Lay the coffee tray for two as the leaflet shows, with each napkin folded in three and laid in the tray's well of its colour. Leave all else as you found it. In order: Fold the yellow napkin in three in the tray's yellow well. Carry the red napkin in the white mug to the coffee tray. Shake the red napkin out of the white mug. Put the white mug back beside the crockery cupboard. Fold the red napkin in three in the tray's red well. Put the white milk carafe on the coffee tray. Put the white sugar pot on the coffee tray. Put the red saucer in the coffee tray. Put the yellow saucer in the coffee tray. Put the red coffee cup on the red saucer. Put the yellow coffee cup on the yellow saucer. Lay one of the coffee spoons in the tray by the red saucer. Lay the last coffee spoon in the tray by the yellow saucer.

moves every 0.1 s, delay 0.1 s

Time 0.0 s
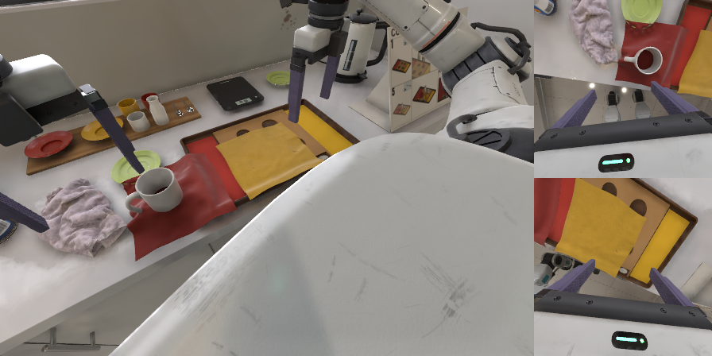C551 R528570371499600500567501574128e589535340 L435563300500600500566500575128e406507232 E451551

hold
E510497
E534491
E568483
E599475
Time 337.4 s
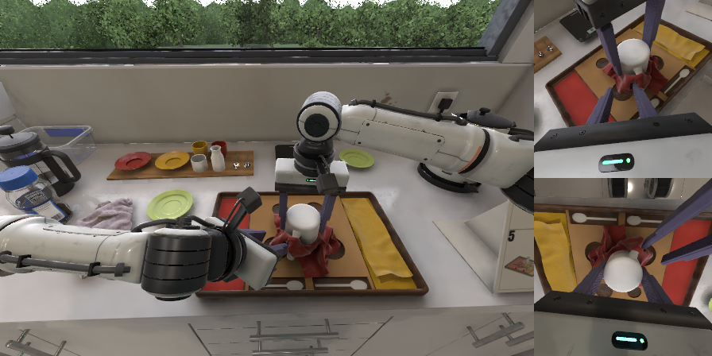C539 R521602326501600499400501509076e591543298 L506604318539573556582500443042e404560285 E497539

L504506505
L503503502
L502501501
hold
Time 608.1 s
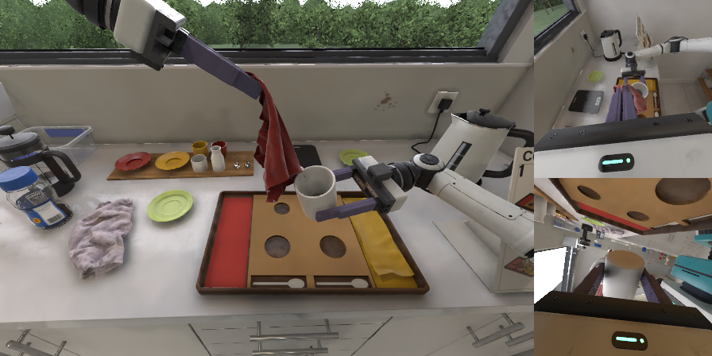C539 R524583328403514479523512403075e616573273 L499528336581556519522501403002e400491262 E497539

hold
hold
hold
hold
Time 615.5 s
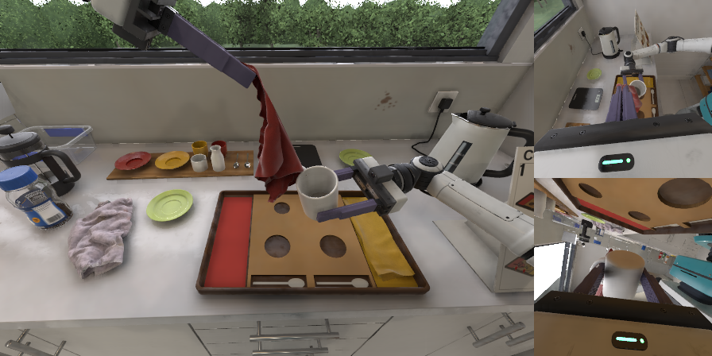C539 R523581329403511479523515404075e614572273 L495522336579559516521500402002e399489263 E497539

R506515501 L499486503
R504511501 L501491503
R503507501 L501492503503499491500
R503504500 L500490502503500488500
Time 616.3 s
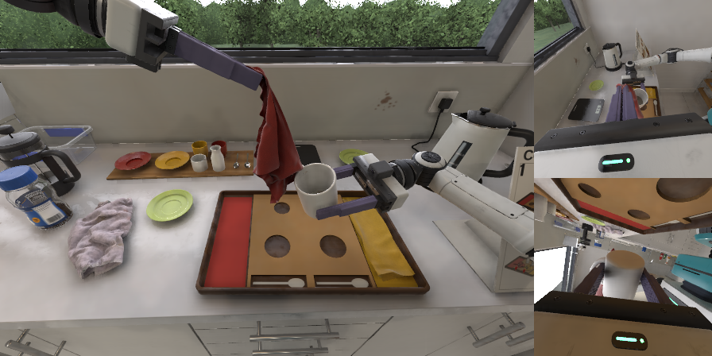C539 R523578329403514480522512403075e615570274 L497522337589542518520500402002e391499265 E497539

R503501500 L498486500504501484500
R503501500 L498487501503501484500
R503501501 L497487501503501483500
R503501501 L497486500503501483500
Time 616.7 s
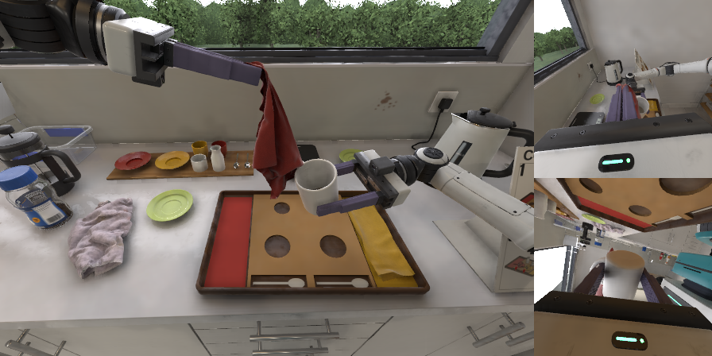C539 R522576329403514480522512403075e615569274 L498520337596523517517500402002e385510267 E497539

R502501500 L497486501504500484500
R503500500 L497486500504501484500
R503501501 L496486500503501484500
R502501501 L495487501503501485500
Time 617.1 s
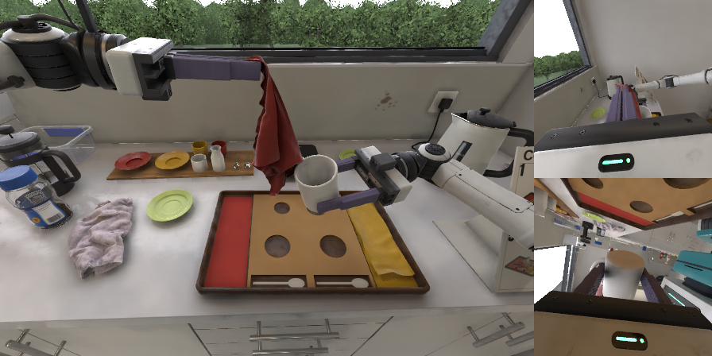C539 R522574330403514480522512403075e615568274 L498518337599504516516501401002e382521269 E497539

R502502500 L496488500502501487500
R503504500 L496489500501500490500
hold
L497491500501500496500
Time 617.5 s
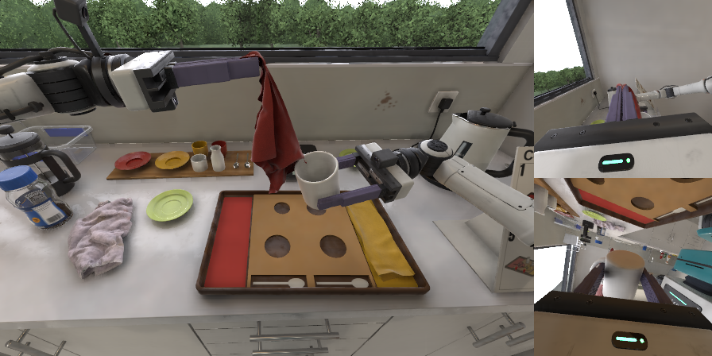C539 R522572330403514480522512403075e615568274 L497516337599492515515500401002e381527270 E497539

hold
hold
L497491499
hold
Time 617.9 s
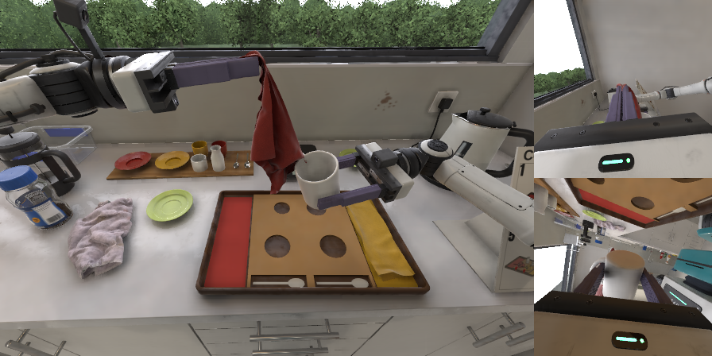C539 R522572330403514480522512403075e615568274 L497516337599491515515501401002e382527270 E497539

hold
L496489499
R504509500 L495487499
R504510500 L494485499
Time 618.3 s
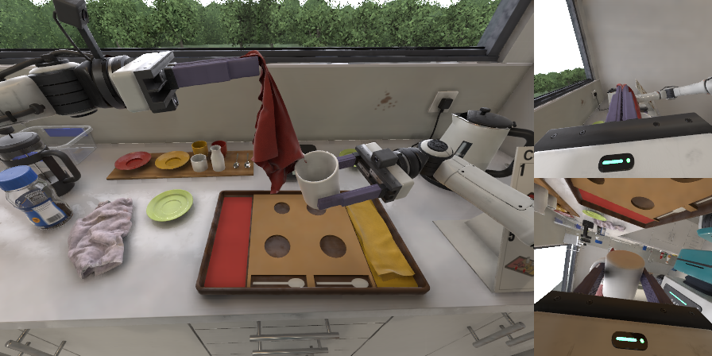C539 R522572330403514480522512403075e615568274 L497516337599492515515501401002e381527270 E497539

R505511500 L494484500
R505513501 L493483500
R506514501 L493482500
R506515500 L492480500
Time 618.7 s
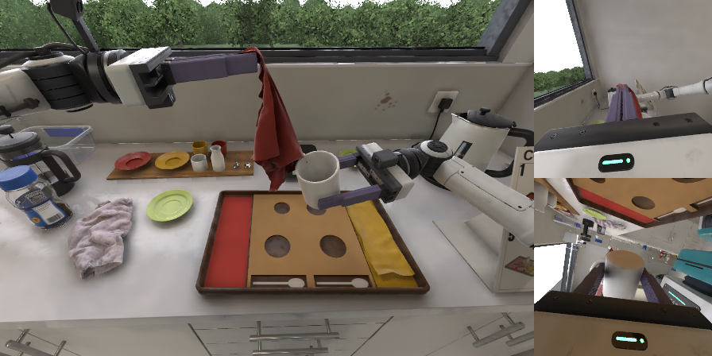C539 R522572330403513479522514403075e615569274 L497515337599493514515501401002e381525270 E497539

R507516500 L492478500
R507518501 L491477500
R508519501 L491476500
R508521501 L490474500
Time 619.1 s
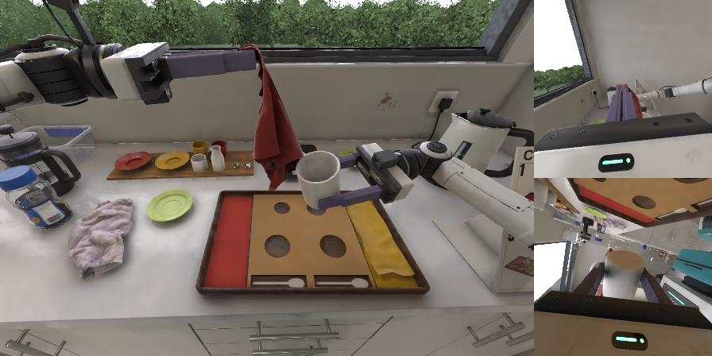C539 R522572330403512479523515404075e614569274 L496514337599495514514501401002e381524269 E497539

R509522501 L489472500
R510523501 L489471500
R511525501 L488470501
R511526501 L487468501
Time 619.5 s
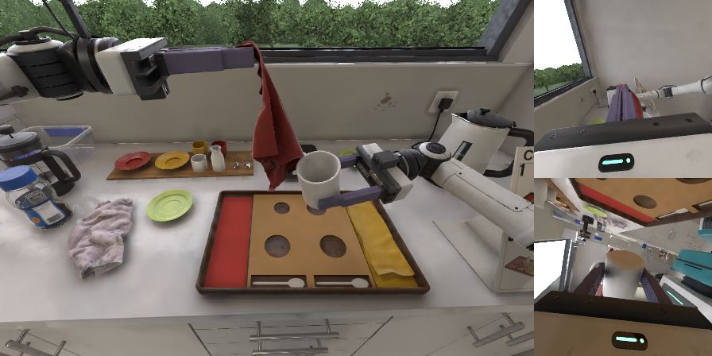C539 R522572329403511479523516404075e614569274 L496513337599497514514500401002e381522269 E497539

R511527501 L486465501
R512529501 L486464501
R512530501 L485463501
R512530501 L485462502
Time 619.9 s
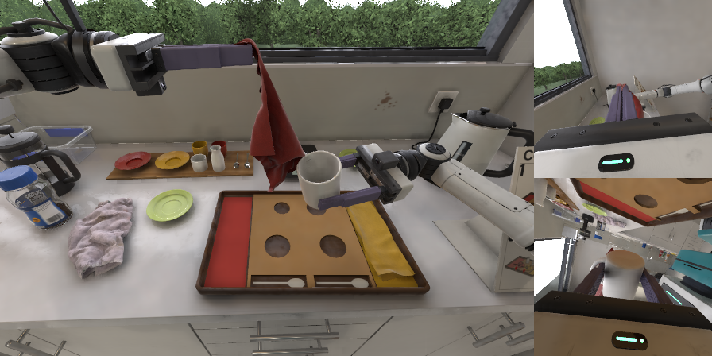C539 R522572329403510478523517404075e614570274 L495513336599499513513500401002e382521268 E497539

L486463502
R500500500500500500500 L500500500500500500500
R500500500
hold
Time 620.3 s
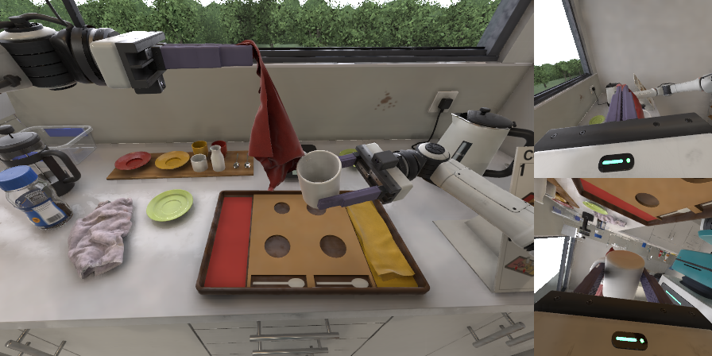C539 R521570329403508477524520405075e613570275 L496514336599503513513501401002e382520269 E497539

hold
hold
hold
hold
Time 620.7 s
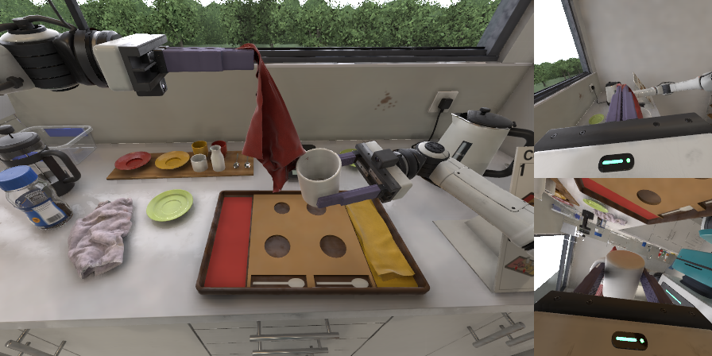C539 R522570329403508478524519405075e613570275 L496514336599502513513500401002e382520269 E497539

hold
hold
hold
hold
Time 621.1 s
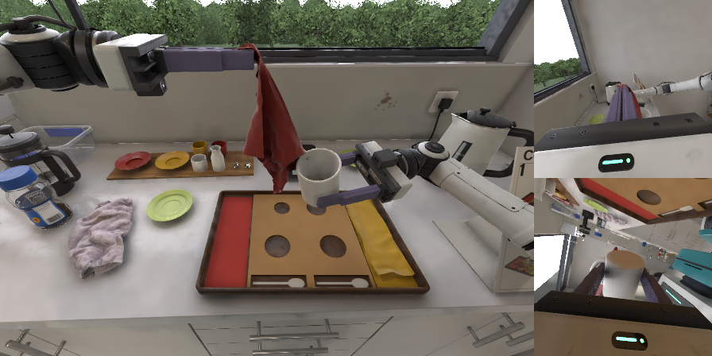C539 R522570329403508478524519405075e613570275 L496514336599502513513500401002e382520269 E497539

hold
hold
hold
hold
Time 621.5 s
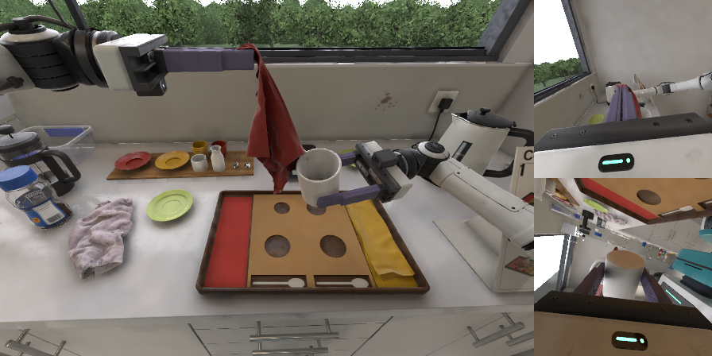C539 R522570329403508478524519405075e613570275 L496514336599502513513500401002e382520269 E497539

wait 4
R504507500 L496489500
R504509500 L495487500
R504510500e499506497 L494485500
R505511500e499507497 L493484500
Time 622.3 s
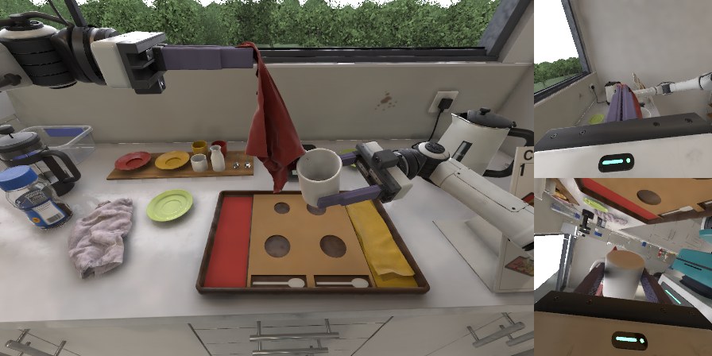C539 R522570329403508477524520405075e613571274 L495514336599503513513500401002e382519268 E497539

R506513501e500504497 L493483500
R506514501 L492481500
R506515501 L492479501
R507516501 L491478501
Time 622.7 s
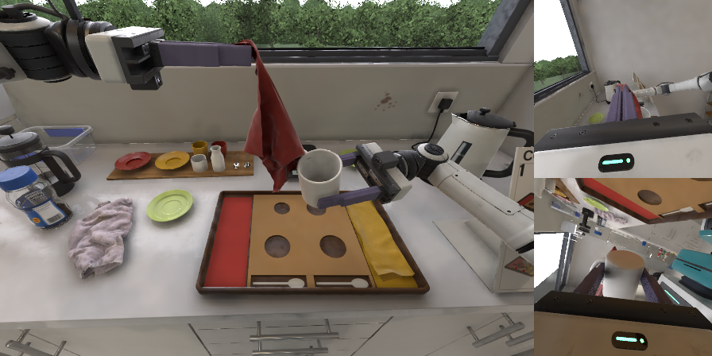C539 R523573328403507477524521405075e614575274 L496515335599505513513500401002e384520266 E497539

R508518501 L490476501
R508519501 L489474501
R508521501 L489473502
R509522501 L488471502
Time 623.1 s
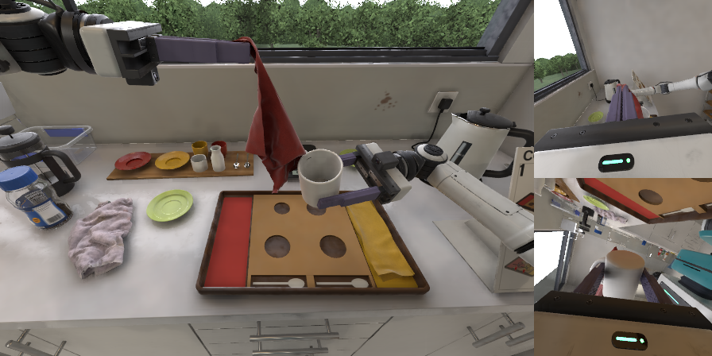C539 R522570329403506477524522406075e612573275 L494512336599507512512500401002e383517268 E497539

R510522501
R510524501 L488470501
R514531501 L483459501
R517538500 L478448502
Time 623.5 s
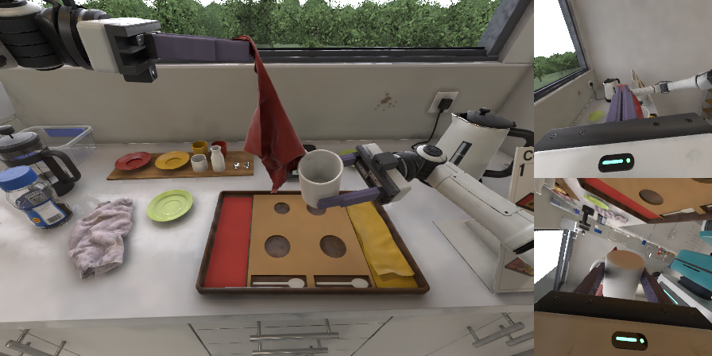C539 R522571329403504476524524406075e612574274 L494511336599509511511499401002e383515267 E497539

R517539500 L479447502
R500499500499500500500 L501501500500500499500
R498492501500500500500
hold
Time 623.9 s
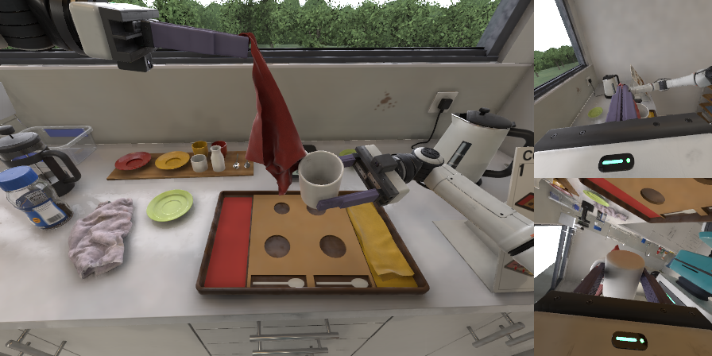C539 R522569327403504476524525406075e611574273 L495511335599513510510500401002e384514267 E497539

hold
hold
hold
hold
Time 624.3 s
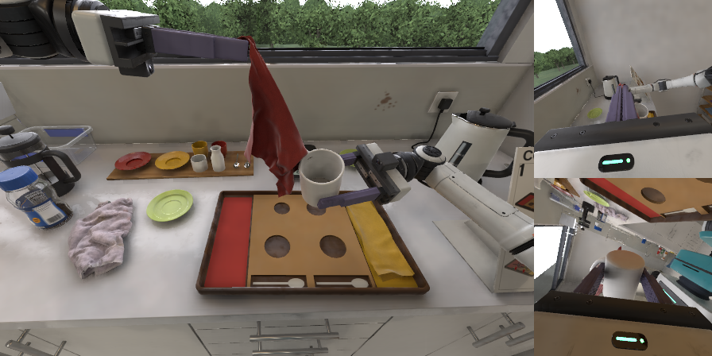C539 R522570329403503476524525406075e611574275 L494512336599512511511499401002e384514268 E497539

hold
hold
hold
hold
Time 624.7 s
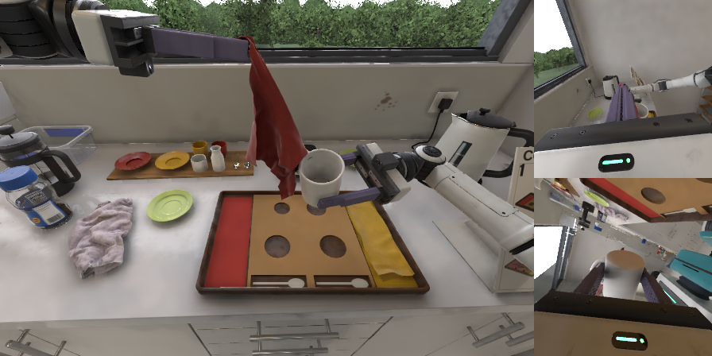C539 R522570329403503476524525406075e611574275 L494512336599512511511499401002e384514268 E497539

hold
hold
hold
hold
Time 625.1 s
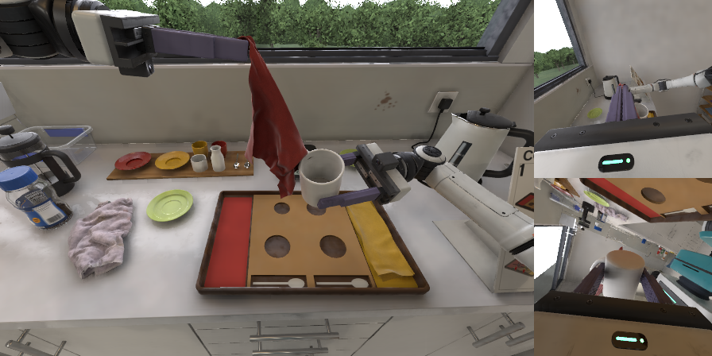C539 R522570329403503476524525406075e611574275 L494512336599512511511499401002e384514268 E497539

hold
hold
hold
hold
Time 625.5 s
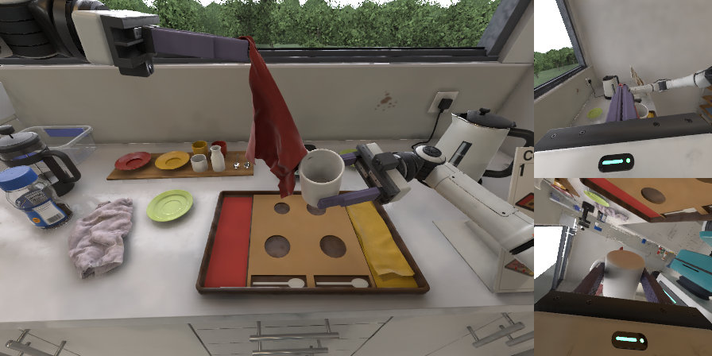C539 R522570329403503476524525406075e611574275 L494512336599512511511499401002e384514268 E497539

hold
hold
hold
hold
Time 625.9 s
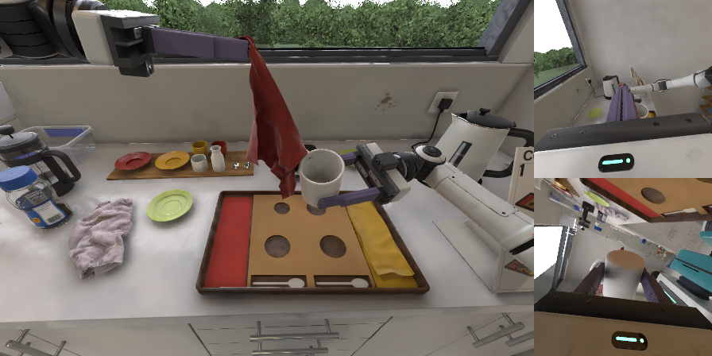C539 R522570329403503476524525406075e611574275 L494512336599512511511499401002e384514268 E497539

hold
hold
hold
hold
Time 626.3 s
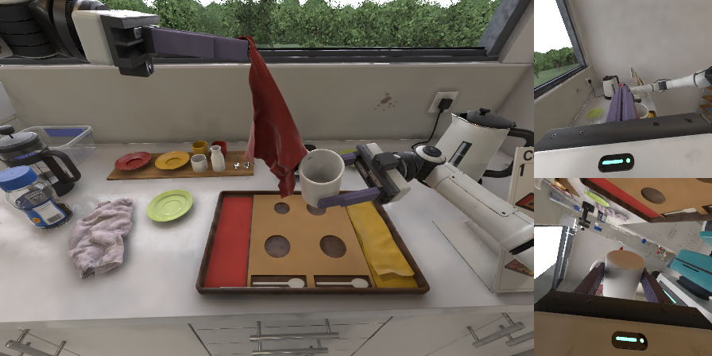C539 R522570329403503476524525406075e611574275 L494512336599512511511499401002e384514268 E497539

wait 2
L499497499
R501502500498501499500 L502497497500500497500
R501502499496501499500 L505497495501500495500
R502501499494500498500e499503499 L511497492501500494500
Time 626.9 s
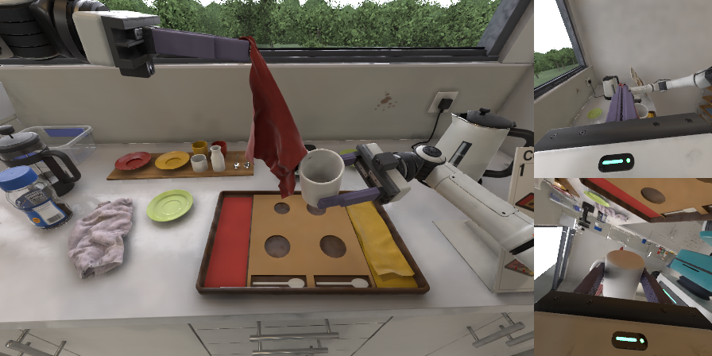C539 R522570329403504476524524406075e611574274 L495512335599511511511499401002e383515268 E497539

R502500499492500498500e498504499 L516498489501501492500
R501499500491501498500 L520498487501501491500
R501499500490501497500 L522498486501501491500
R501498499490500497500 L523499485501502493500
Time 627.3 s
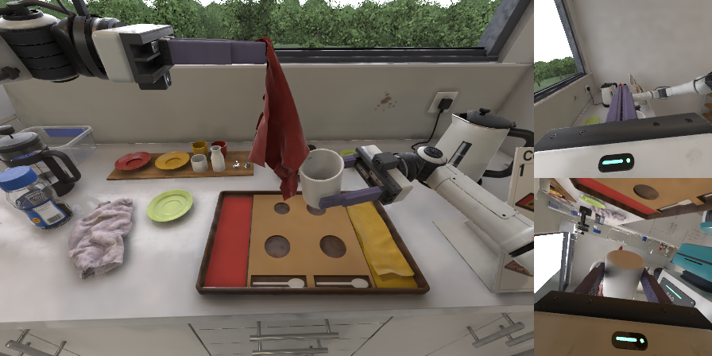C539 R523572327403504476524512404075e613577273 L504514329599500510510500401002e385523268 E497539

R501498499491500498500e500501500 L523500484
R500498500491501498500e498505499 L523500484500502499500
R500497499491501497500e499503499 L523500484500503499500
R500497499491500497500e501499500 L522501485500503499500
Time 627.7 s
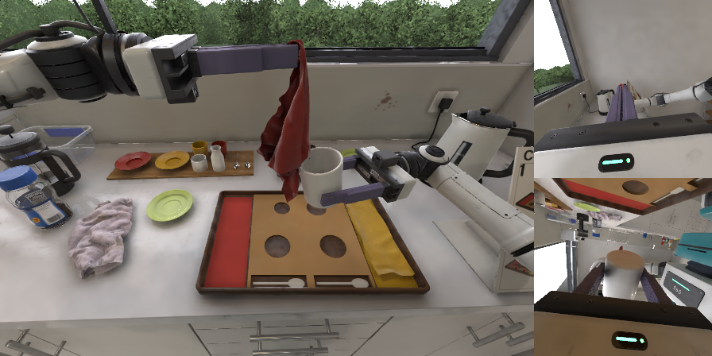C539 R522569328403504476524498403075e611576274 L513512324600496507507500400002e386522274 E497539

R500498500490500498500e502497501 L522503486500503499500
R500497501490501498500e502496500 L523505487500503500500
R500497501491501497500 L523506487500503500500
R500498500491501497500 L522508487500503499500
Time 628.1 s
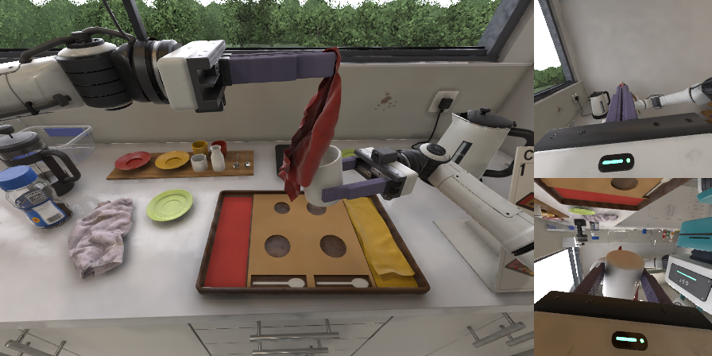C539 R523567328403503476524484404075e611574274 L522513318600496504504500400002e391522278 E497539

R500498500490501497500 L522510488500503499500
R500498501489500496500e499500501 L522510489500503499500
R499497501489500496500e497503502 L522511489500503499500
R498498501489501497500e498502501 L521512490500504499500
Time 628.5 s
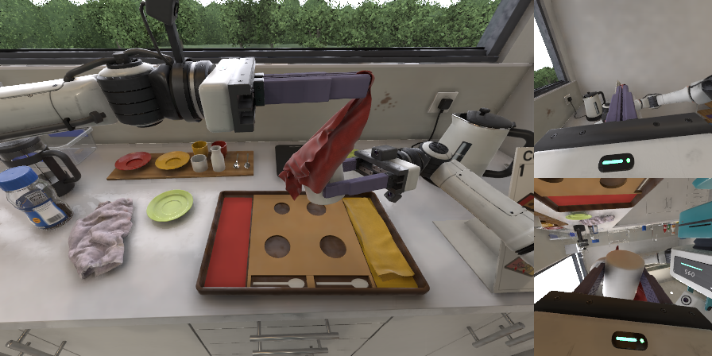C539 R524568326403504475523470407075e613577274 L533521313600496501501500400002e398528282 E497539

R499499501489501496500 L520511491
R499499502491501497500 L515508492501503499500
R498500502494501497500 L510504492501503499500
R498502502 L506501493
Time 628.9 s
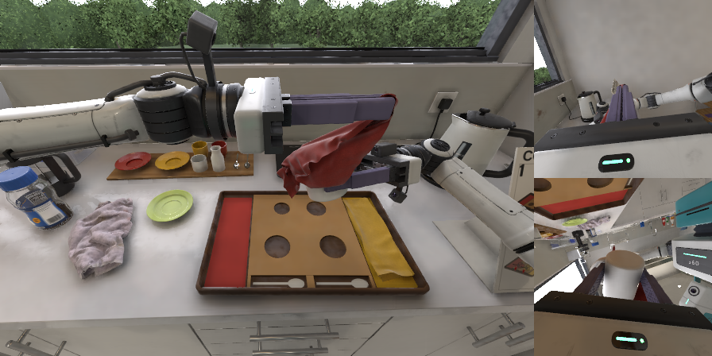C539 R524566326403503475522459411075e613576274 L539526312600496499499500400002e402532285 E497539

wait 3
L503497494
R498503502
L504496493
R497504503 L504496492
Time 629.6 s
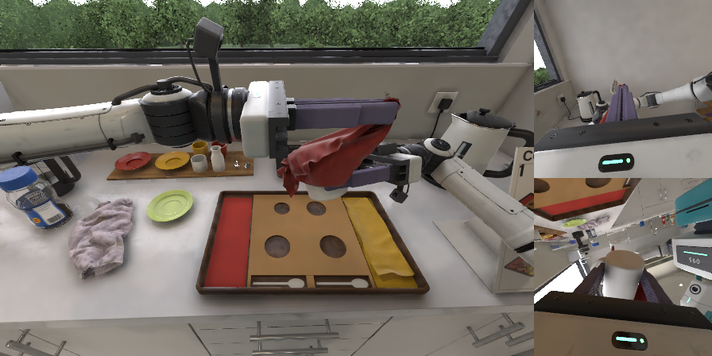C539 R524566326403503475522459412075e613576274 L540526312600497499499500400002e402532285 E497539

L504495491500503499500
R497504503 L504495491
R497505503 L505495490
R497505504 L505495490
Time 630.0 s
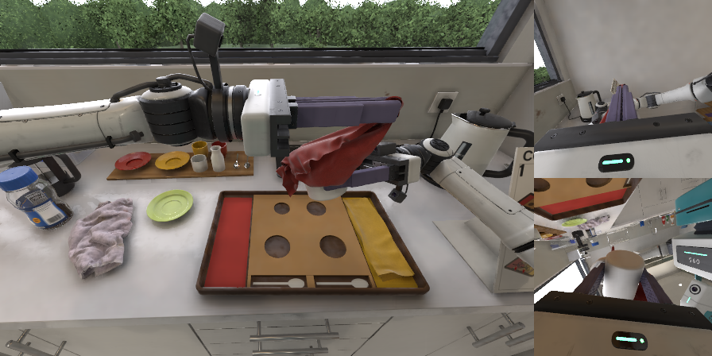C539 R524566327403502474523460411075e612576274 L541526311600497499499500400002e402531285 E497539

R497506504 L505494490
L506494489
R496506504 L506493488
R496507504 L506493488
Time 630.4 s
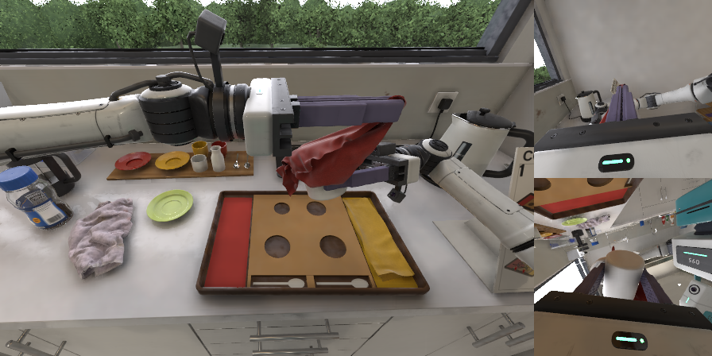C539 R524566327403502474523460411075e612577274 L541525311600497500500500400002e402530285 E497539

hold
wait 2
R497506503 L504496490
R498505501 L503498492
R498504501 L502500495
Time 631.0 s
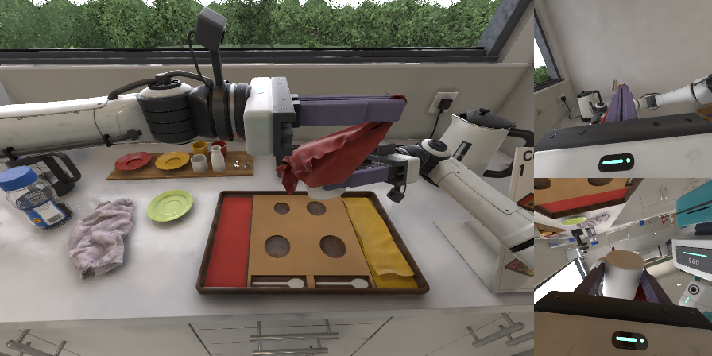C539 R524566327403502474523461411075e612577274 L541526311600498500500500400002e402530285 E497539

R498502501 L501500496
R499501500 L500501497
R500501499 L499502498
R500500499 L499503500
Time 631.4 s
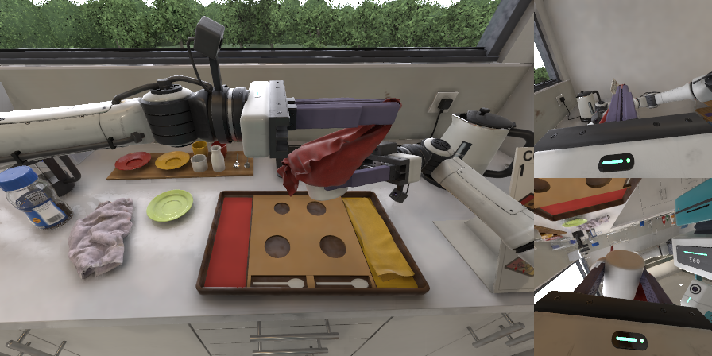C539 R524566326403503475522458412075e613576273 L540527312600497498498500400002e402532285 E497539

R500499499 L499503501
hold
R499499500
hold
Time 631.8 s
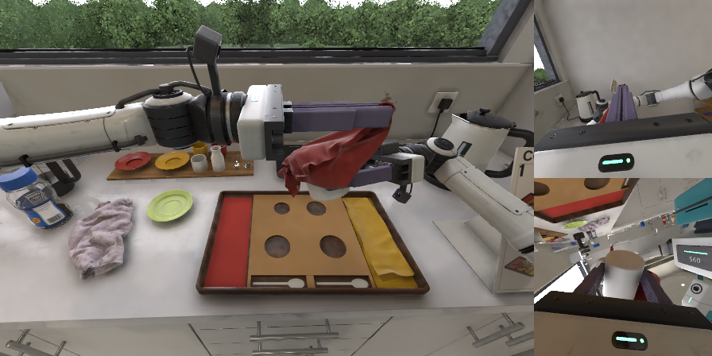C539 R525566326403504475521457412075e614576273 L539528312600496497497500400002e402533285 E497539

hold
R498501500501500500500 L497499501500500500500
R498503500503500500500 L492497504500500501500
R498505501506500500500 L485493508500499503500
R498507502509500501500 L479491512500497504500
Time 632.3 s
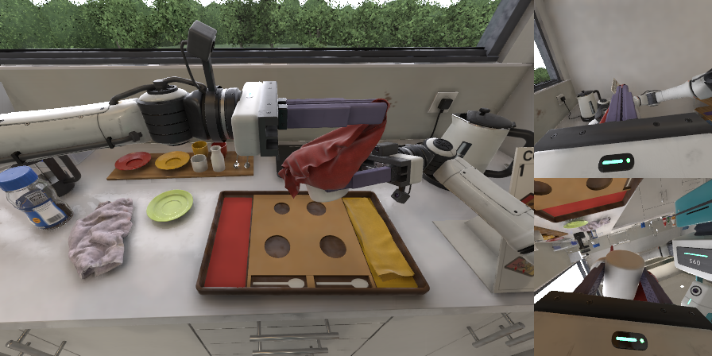C539 R524567326403505476521462410075e613576273 L536526314600498499499500400002e400530283 E497539

R497508502511500501500 L477491515499497505500
R497508502511501501500 L476491516499497505500
R498507502510501501500 L475493517500497505500
R498507501510500501500 L474497517500497506500
